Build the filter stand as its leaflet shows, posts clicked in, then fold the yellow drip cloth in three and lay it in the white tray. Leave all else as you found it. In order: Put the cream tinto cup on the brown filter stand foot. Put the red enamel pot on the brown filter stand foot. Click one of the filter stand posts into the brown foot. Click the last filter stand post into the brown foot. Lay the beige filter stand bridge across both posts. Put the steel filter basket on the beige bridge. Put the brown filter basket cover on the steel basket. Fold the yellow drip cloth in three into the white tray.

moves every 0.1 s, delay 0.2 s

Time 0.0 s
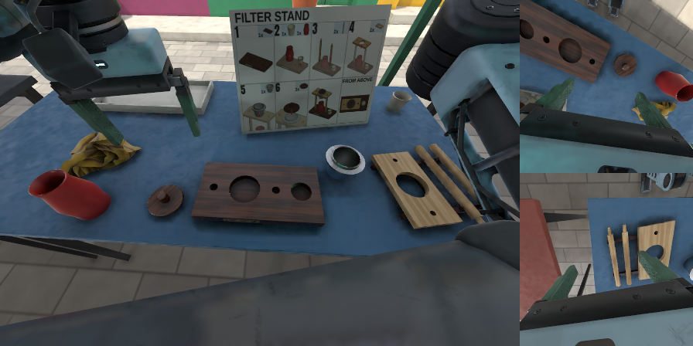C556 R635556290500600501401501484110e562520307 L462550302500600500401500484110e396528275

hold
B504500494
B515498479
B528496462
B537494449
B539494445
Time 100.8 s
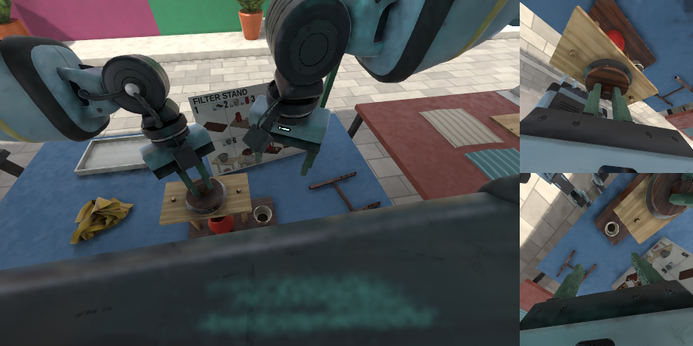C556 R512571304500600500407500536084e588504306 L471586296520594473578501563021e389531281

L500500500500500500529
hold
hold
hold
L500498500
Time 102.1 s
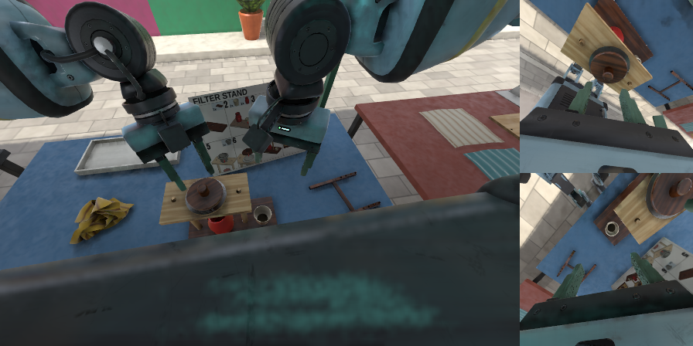C556 R512571304500600500407500536084e588504306 L471574296520594473578501563050e389525280

hold
B500502500
B499505500
B499508500
B499510500
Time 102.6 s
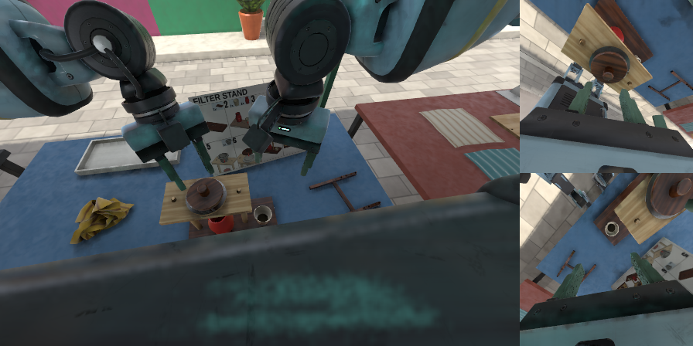C556 R512571304500600500407500536084e588504306 L471574296520594473578502563050e389525280

B499513500
B499515500
B498517500
B498520499
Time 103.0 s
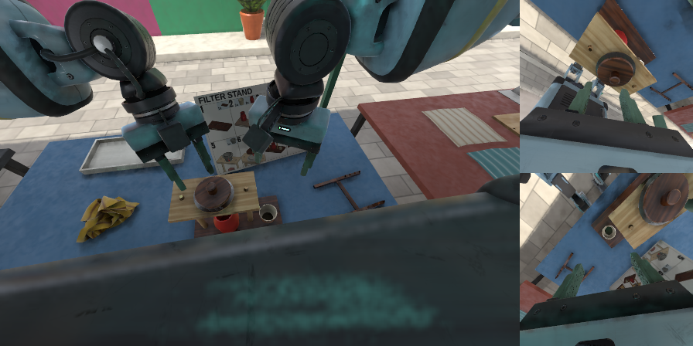C556 R512571304500600500407500536084e589504306 L471574296520594473578502563050e390525280

B498522499
B498524500
B497526500
B497528500
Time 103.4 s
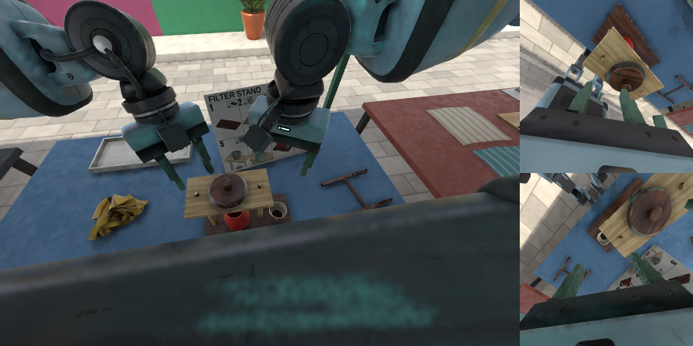C556 R512571304500600500407500536084e590504306 L471574296520594473578501563050e390525280

B497529500
B497531500
B497533499
B496534499
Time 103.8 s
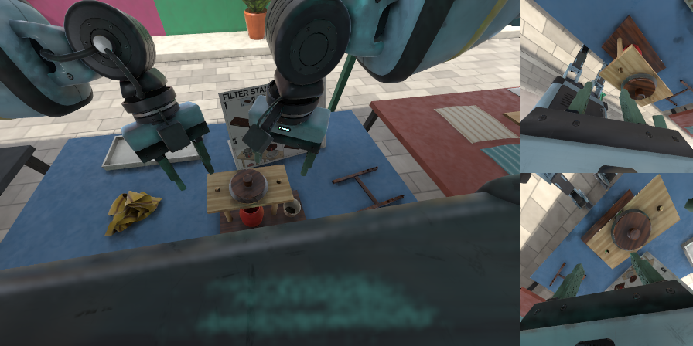C556 R512571304500600500407500536084e590504307 L471574296520594473578501563050e391525280

B496536499
B496537500
B496537500
B496538500
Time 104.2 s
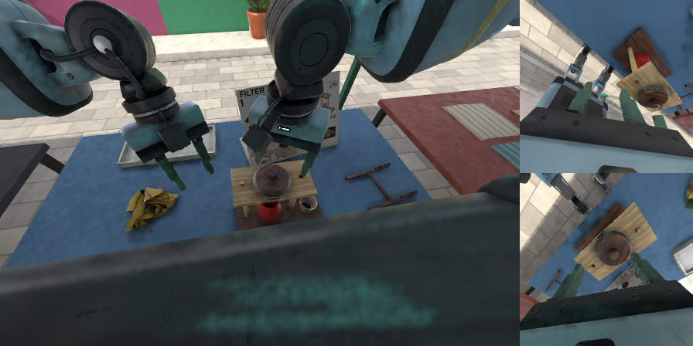C556 R512571304500600500407500536084e590504307 L471574296520594473578501563050e391525280

B497539499
B497539499
B496539500
B496540500
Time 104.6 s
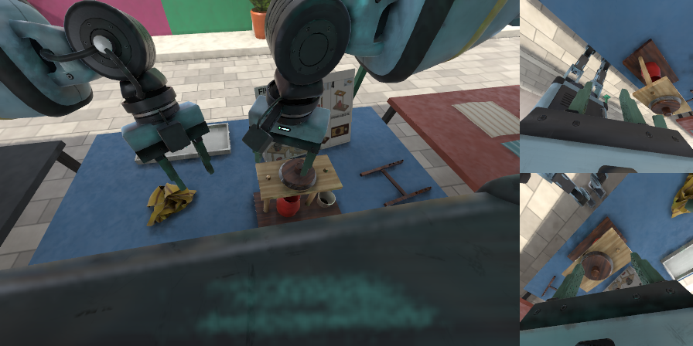C556 R512571304500600500407500536084e590504307 L471574296520594473578501563050e391525280

B496540499
B496539499
B496539500
B496538500
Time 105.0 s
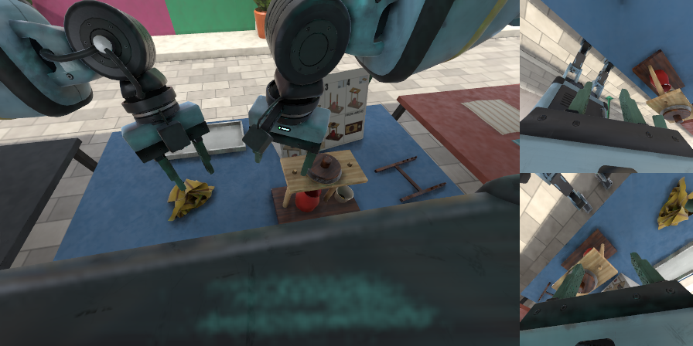C556 R512571304500600500407500536084e591504307 L471574296520594473578501563050e391525280

B496538499
B496537499
B496536500
B497534500
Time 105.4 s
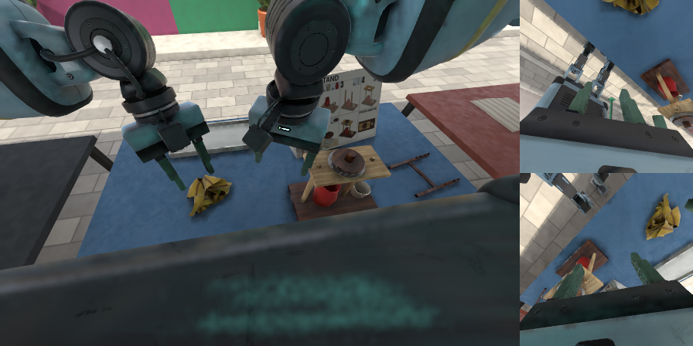C556 R512571304500600500407500536084e590504307 L471574296520594473578501563050e391525280

B497533500
B497532499
B497530499
B497528500
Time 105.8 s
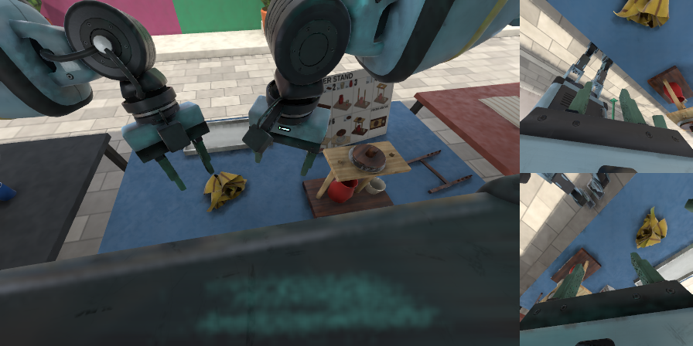C556 R512571304500600500407500536084e590504306 L471574296520594473578501563050e391525280

B497526500
B497525500
B498523500
B498520500
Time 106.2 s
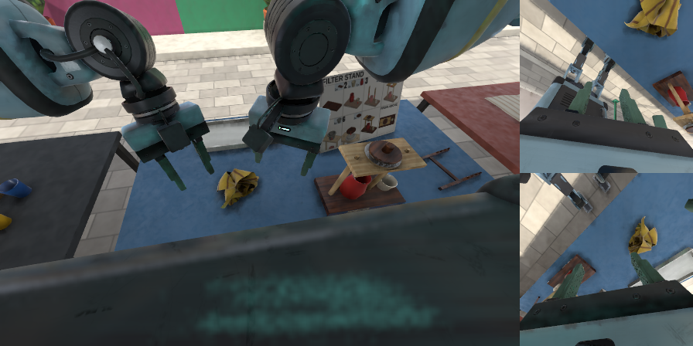C556 R512571304500600500407500536084e590504307 L471574296520594473578501563050e390525280

B498518499
B498515499
B499513500
B499511500
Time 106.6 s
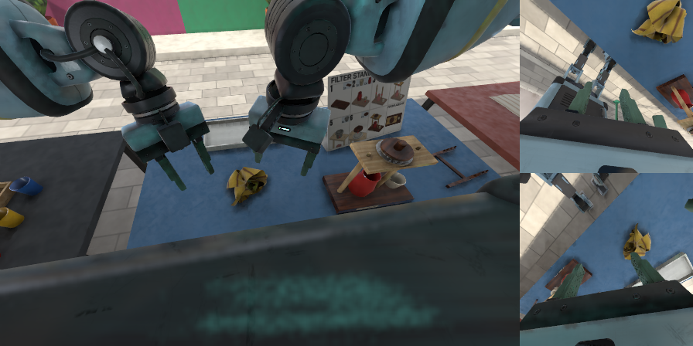C556 R512571304500600500407500536084e589504306 L471574296520594473578501563050e390525280

B499508500
B500505500
B500503500
hold
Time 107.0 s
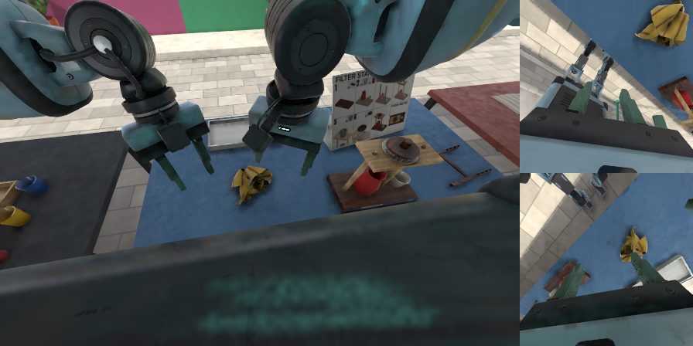C556 R512571304500600500407500536084e589504306 L471574296521594473578501563050e389525280

hold
hold
Re501508504
Re503519509
Re503527512
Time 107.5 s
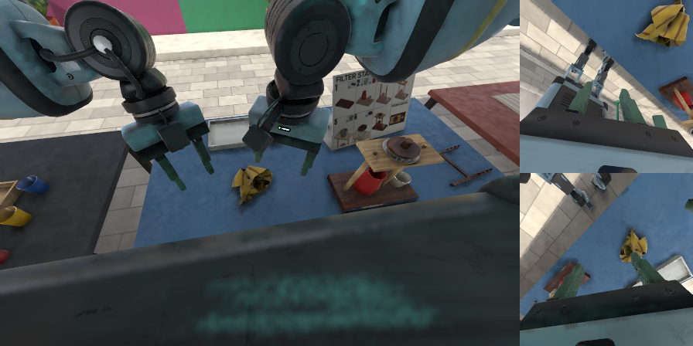C556 R512571304500600500407500536084e588504306 L471574296520594473578501563050e389525280

Re501525510
Re499526510
Re499524509
R500500501
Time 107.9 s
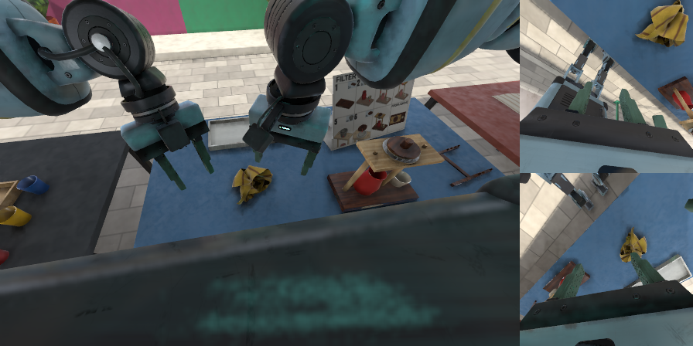C556 R512571304500600500407500536084e589513310 L471574296520594473578501563050e389525280

hold
hold
hold
hold
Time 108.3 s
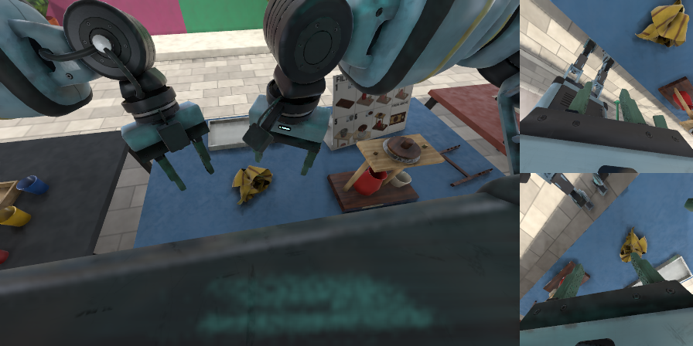C556 R512571304500600500407500536084e589519312 L471573296520594473578501563050e389525280

R494512502502503499460 L491497499
R488525505503507498460 L482494497
R482536508504510496464 L472491495
R479542510506512496500 L467489494
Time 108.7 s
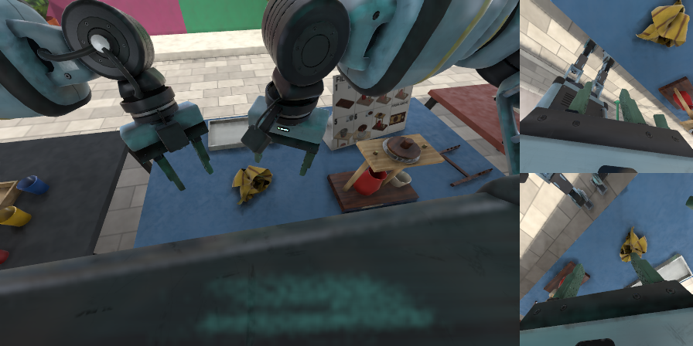C556 R511573304500600501407500537076e587520313 L470573296520594473578502563050e388525279

R478546509506512496500 L466488494
R478547509506513495500 L469489494
R478547510507513495500 L477492495
R478547510507513496500e460521502 L485495497
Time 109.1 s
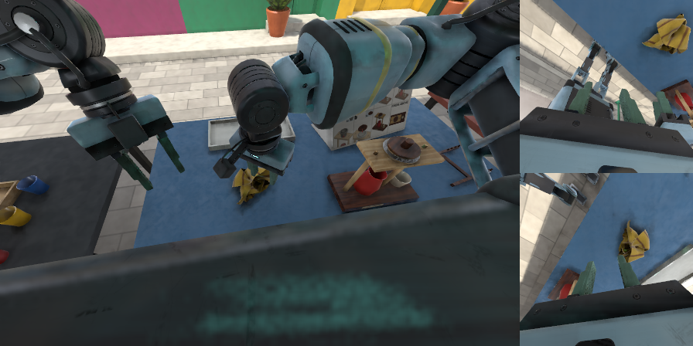C556 R503591308508599508415502552040e574526317 L457568294521594473578501563050e379525270

R478547510506513496500e460522500 L493498499
R478546510506513496500
R479546510506512496500
R480541509506511496500
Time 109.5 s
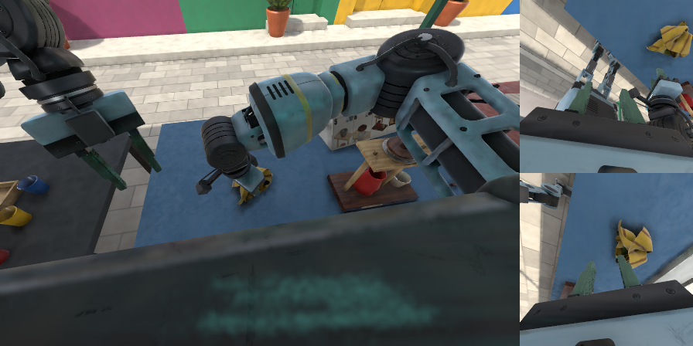C556 R493612313518597515427503569040e556536319 L449566292520594473578501563050e374526264

R485531506505509497500 L500500500
R490520504503506498500
R495510503502503499500
R499504501
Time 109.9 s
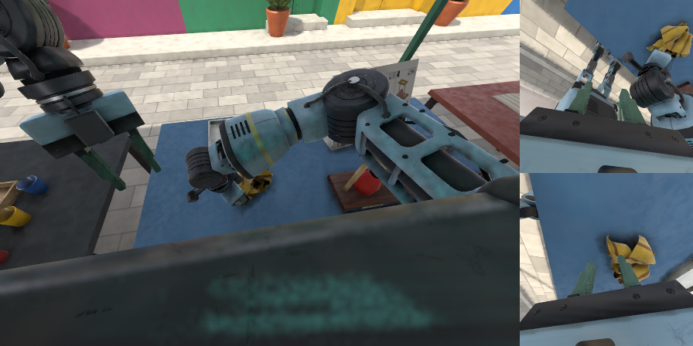C556 R485629316527594519440501580040e541548316 L449566292520594473578502563050e374526264

R500501501
hold
hold
hold
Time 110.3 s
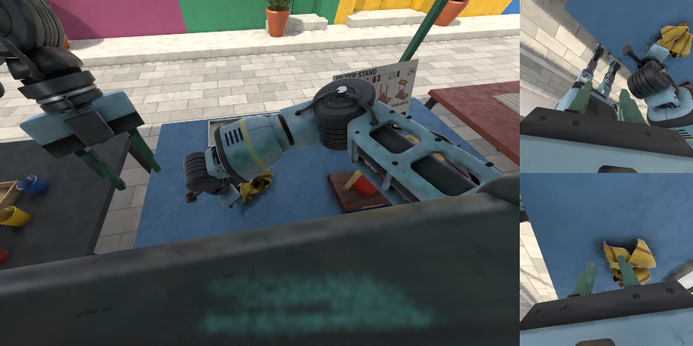C556 R484632317528594520442500582040e539550315 L449566292520594473578502563050e374526264

hold
R500510502
R499521503e497510497
R499527502e495514496
R499526502500500501500e496515496
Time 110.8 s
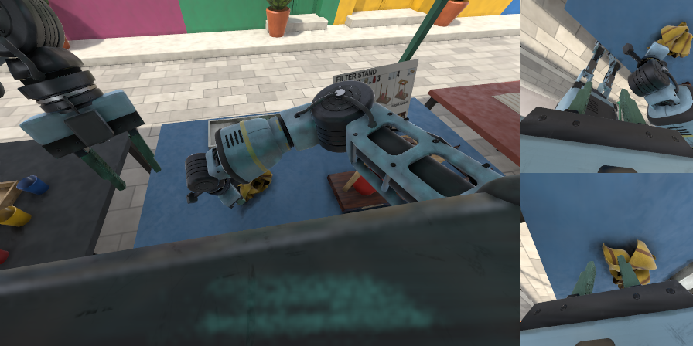C556 R484633318528594520442500582040e539551315 L449566292520594473578502563050e374526264

R500523500
R500515500
R500508500
hold
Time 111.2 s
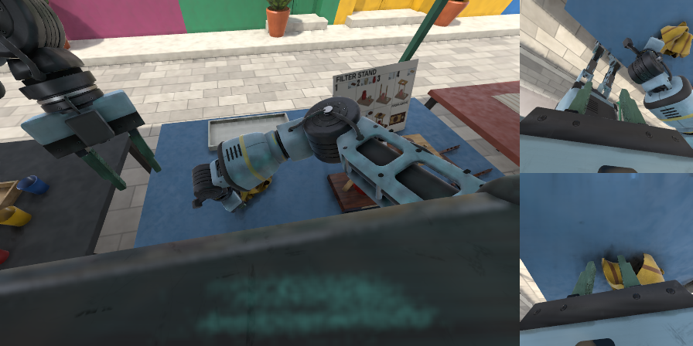C556 R484645319528594520442500582040e537558313 L449566292520594473578502563050e374526264

hold
R500500500500500500460
hold
hold
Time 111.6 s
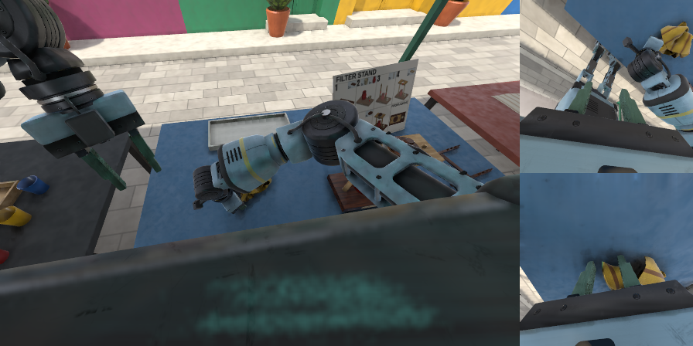C556 R484647319527594520442500581038e537559313 L449566292520594473578502563050e374526264

hold
hold
hold
hold
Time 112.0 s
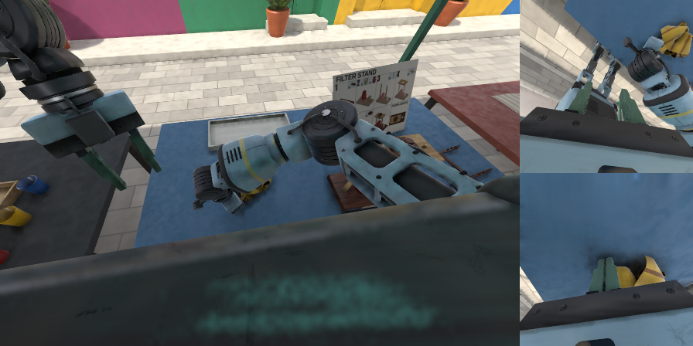C556 R484647319527594520442500581002e537559313 L449566292520594473578502563050e374526264

hold
R502486501
R504471503
R505458505499500502500e516471509
R506451505498500504500e522466510
R505446505497500508500e529466510
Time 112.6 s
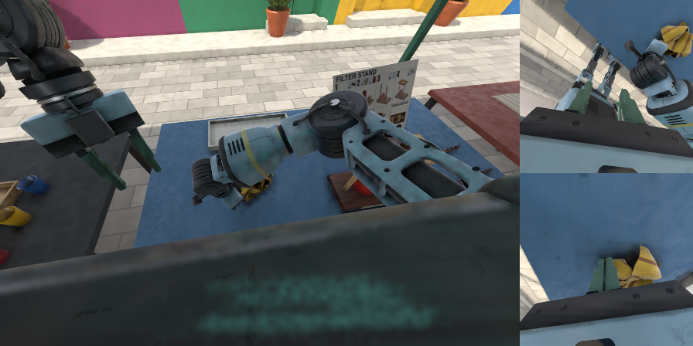C556 R485638319527594520442499581002e539555314 L449566292520594473578502563050e374526264

R504446504496500511500e535470508
R503445504496499513500e538473505
R502445503495499515500e539476503
R502446503494499515500e539480501
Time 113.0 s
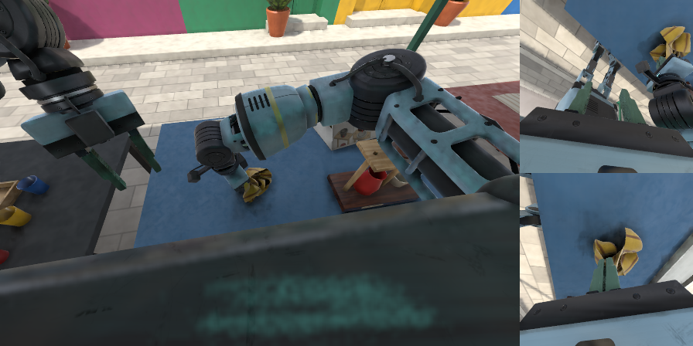C556 R487615321513598516442495581002e551541318 L449566292520594473578502563050e374526264

R502446503494499515500e537483498
R501444503495499515500
R502445503494499515500
R502447503492499516500
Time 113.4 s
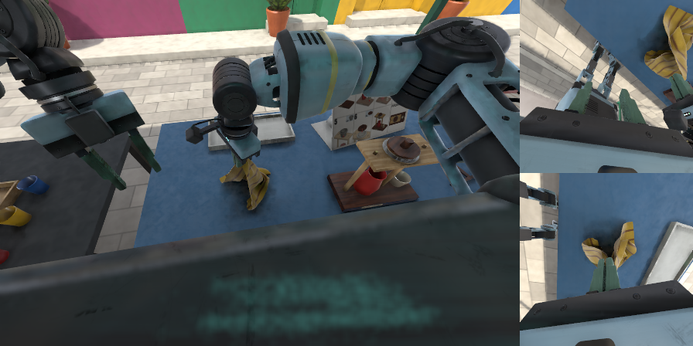C556 R488590323490599508443488581002e568531319 L449566292520594473578501563050e374526264

R502448503491499516500
R502453502489499515500
R501458500487499514500e516501497
R500464500486498513500e512503498
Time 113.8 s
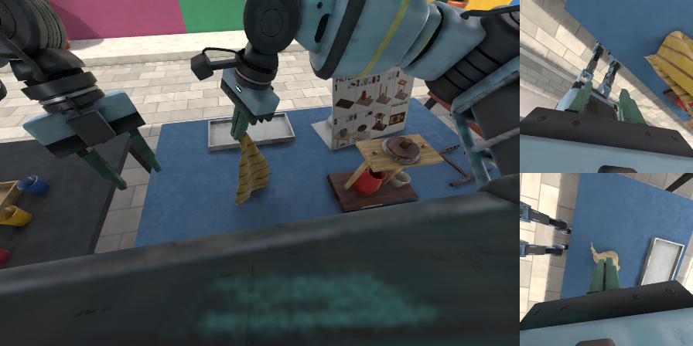C556 R488567324466594496445484582002e581528317 L449567292520594473578502563050e374526265

R501468500486497512500
R501472499486497511500
R501476499487498510500
R501479499488499509500
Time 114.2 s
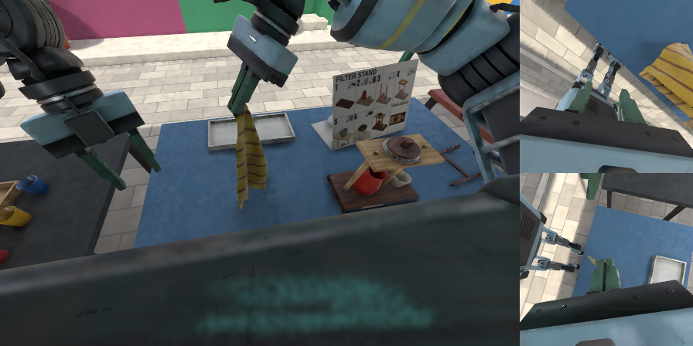C556 R489551323449583476445490583002e587529315 L449566292520594473578502563050e374526264

R501481499490499507500
R500484500492498506500
R500487500493498505500
R500491500495499504500
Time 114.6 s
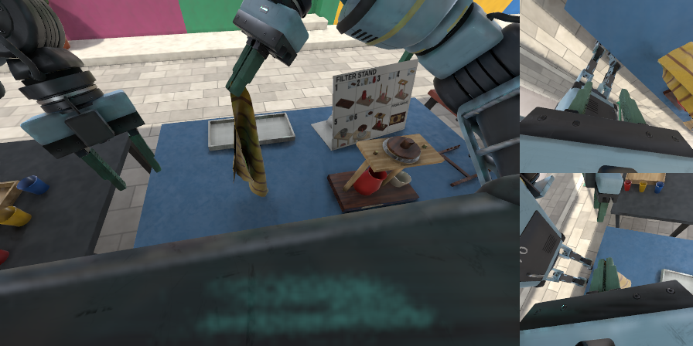C556 R489541323440571462443497582002e588533316 L449566292520594473578502563050e374526264

R500494500497500502500
R500496500498500501500
hold
hold
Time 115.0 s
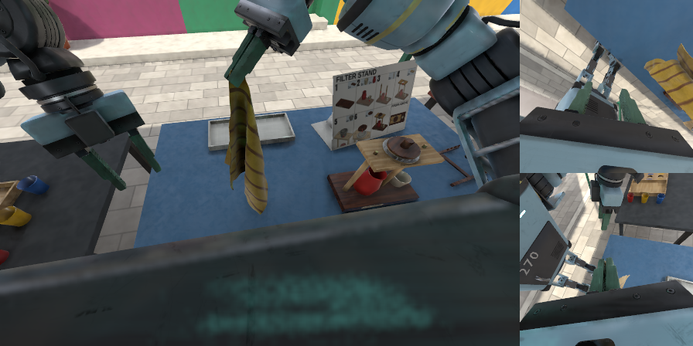C556 R489538323438565456442500582002e587534316 L449566292520594473578502563050e374526264

hold
hold
hold
hold
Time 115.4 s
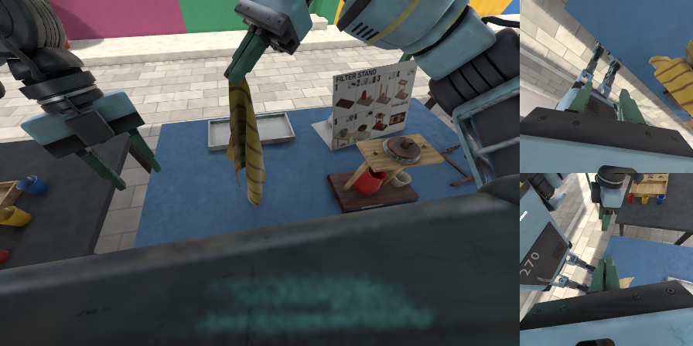C556 R489538323437564456442500582002e587534316 L449566292520594473578502563050e374526264

hold
hold
hold
hold
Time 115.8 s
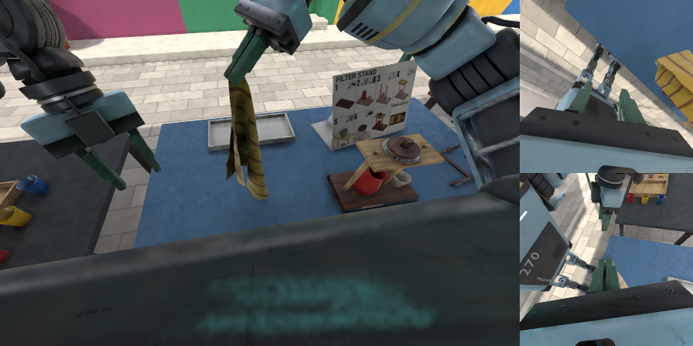C556 R489538323437564456442500582002e587534316 L449566292520594473578502563050e374526264

hold
hold
hold
hold
